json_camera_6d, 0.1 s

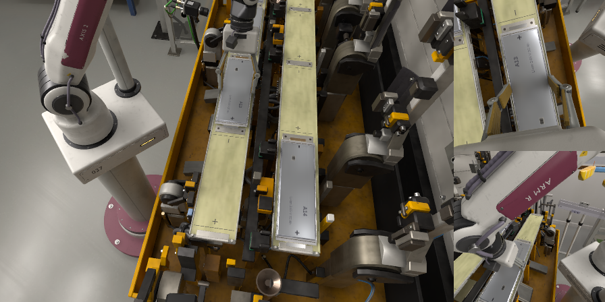R 32 -208 931, -5 77 64, -99 -12 7, 92. Camera 1014, 1 -52 -85
{"arm": {"position": [0.032, -0.208, 0.931], "rotation": [-0.129, 0.628, -0.767, -0.990, -0.121, 0.067], "gripper": 0.092}}

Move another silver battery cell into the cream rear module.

{"arm": {"position": [0.032, -0.220, 0.912], "rotation": [-0.129, 0.629, -0.767, -0.990, -0.121, 0.068], "gripper": 0.080}}
